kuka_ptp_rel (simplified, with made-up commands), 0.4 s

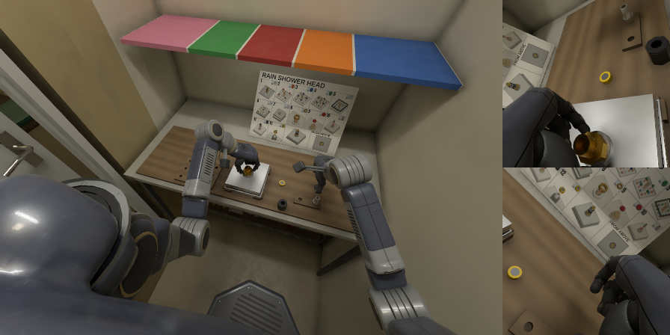R joints 9 32 -43 95 8 -84 23, 521 -29 143, 0 -1 -100, 97 25 0, 32, tips 16 14 108, 16 79 109, 6 44 74, -10 40 66, -21 39 60. L joints 16 26 0 82 35 -93 -64, 514 217 80, 0 0 -100, -58 81 0, 22, tips 15 -21 124, 14 -72 125, 7 -45 63, -10 -43 56, -22 -42 51. Torso joints 656. Camera 103 29 689, 56 24 -80, 39 -92 0

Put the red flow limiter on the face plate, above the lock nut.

R: GRIP(32.1)
L: GRIP(32.6)
L: SET_thumb({thumb_x 0.5, thumb_y 5.2, thumb_z 0.0})
L: SET_index({index_x 0.8, index_y -6.6, index_z 0.1})
L: SET_middle({middle_x -0.5, middle_y 1.1, middle_z 7.4})
L: SET_ring({ring_x 0.5, ring_y 1.8, ring_z 5.6})
L: SET_little({little_x 0.0, little_y 1.6, little_z 4.6})
